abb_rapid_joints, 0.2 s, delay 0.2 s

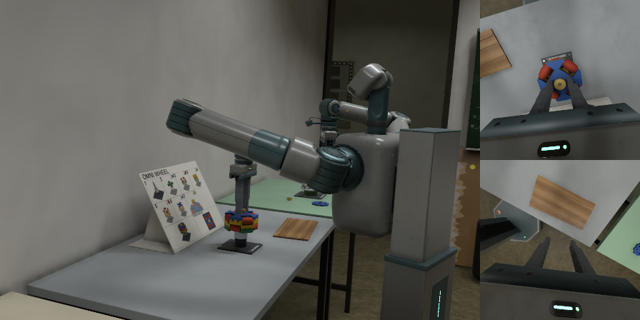R joints 118 64 -93 130 -66 99 -153, 421 -314 255, 0 0 -100, 66 -75 0, 52. L joints 111 33 -107 122 -78 76 101, 490 118 142, 0 0 -100, -27 96 0, 38. Torso joints 655. Base. Camera -627 1360 540, 67 -73 -13, -73 -68 4
T_ROB_R: MoveAbsJ [117.6,63.6,-92.5,130.3,-66.5,98.8,-153.1], vmax, fine, tool0;
T_ROB_R: g_MoveTo 52.0;
T_ROB_L: MoveAbsJ [110.6,32.6,-106.9,121.9,-78.0,76.5,100.9], vmax, fine, tool0;
T_ROB_L: g_MoveTo 37.9;
Set_torso [655.2];
Set_base [0.0,0.0,0.0];

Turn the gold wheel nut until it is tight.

T_ROB_L: MoveAbsJ [110.9,32.6,-107.1,122.1,-78.1,76.4,104.6], vmax, fine, tool0;
T_ROB_L: g_MoveTo 0.0;
Set_base [-0.2,0.1,0.0];
